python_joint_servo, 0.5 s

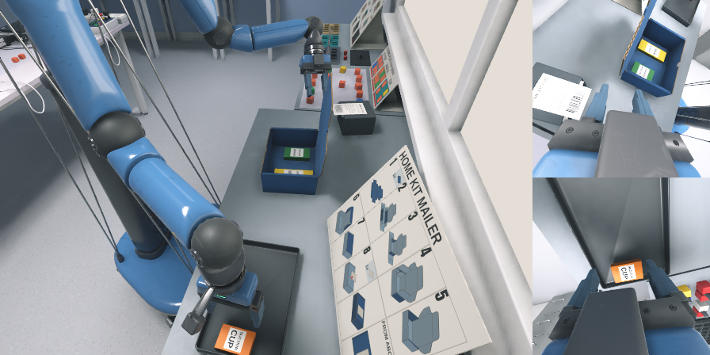R joints 36 16 75 0 -90 -119, 444 -479 71, 0 1 -100, 99 -12 0, 85. L joints 24 18 74 45 -99 -88, 545 256 157, 17 -69 -71, -94 -33 9, 45. Torso joints 755. Base. Camera 584 -740 675, -17 72 -67, 98 19 -4
right.servo_j([0.631, 0.272, 1.302, 0.008, -1.579, -2.083])
right.gripper.move(0.085)
left.servo_j([0.426, 0.322, 1.296, 0.781, -1.732, -1.538])
left.gripper.move(0.045)
torso.move(0.755)
base.move(0.000, 0.000, 0.000)

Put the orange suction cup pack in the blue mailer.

right.servo_j([0.686, 0.347, 1.147, 0.000, -1.495, -2.166])
left.servo_j([0.424, 0.322, 1.296, 0.781, -1.732, -1.537])
